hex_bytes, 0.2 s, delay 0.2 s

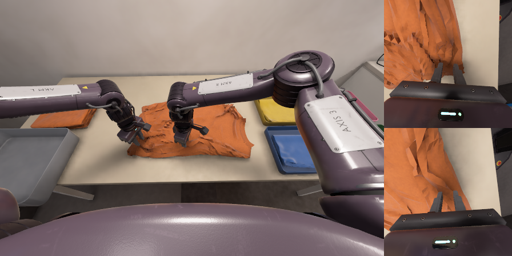R -36 570 316, 0 100 0, -31 0 -95, 26. L -255 568 323, 1 100 0, -37 0 -93, 25. Base. Head 0 55. Camera 650, -1 82 57, 100 1 0

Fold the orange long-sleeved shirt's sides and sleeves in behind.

7F08108307FF7FE659BCD826808838800800800BDF800800800800800
